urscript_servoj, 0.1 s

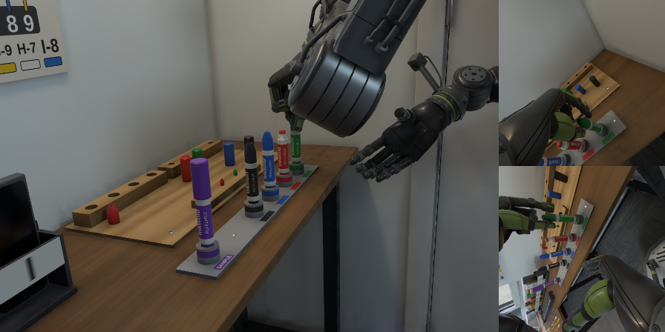R joints -22 11 -36 110 49 -37 76, 233 113 840, -6 100 8, 61 10 -79, 96, tips 15 -12 123, 21 106 124, 4 106 125, -13 107 122, -28 104 102. L joints 20 25 -50 118 -2 -95 65, 412 112 849, 0 0 -100, -97 -23 0, 1, tips 1 -35 125, 29 -58 126, 7 -43 70, -10 -40 63, -22 -40 56. Torso joints 477. Camera -160 775 1045, 70 -65 -30, -70 -71 -6
servoj([-0.3839, 0.1928, -0.6232, 1.9260, 0.8591, -0.6498, 1.3297]) # right
rq_move(0) # right
set_thumb([0.015, -0.012, 0.123]) # right
set_index([0.021, 0.106, 0.124]) # right
set_middle([0.004, 0.106, 0.125]) # right
set_ring([-0.013, 0.107, 0.122]) # right
set_little([-0.028, 0.104, 0.102]) # right
servoj([0.3482, 0.4359, -0.8723, 2.0669, -0.0374, -1.6649, 1.1346]) # left
rq_move(253) # left
set_thumb([0.001, -0.035, 0.125]) # left
set_index([0.029, -0.058, 0.126]) # left
set_middle([0.007, -0.043, 0.070]) # left
set_ring([-0.010, -0.040, 0.063]) # left
set_little([-0.022, -0.040, 0.056]) # left
set_torso([0.477])

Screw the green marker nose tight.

rq_move(227) # left
set_thumb([0.012, -0.028, 0.125]) # left
set_index([0.019, -0.065, 0.126]) # left
set_middle([0.007, -0.043, 0.069]) # left
set_ring([-0.010, -0.040, 0.062]) # left
set_little([-0.021, -0.040, 0.056]) # left
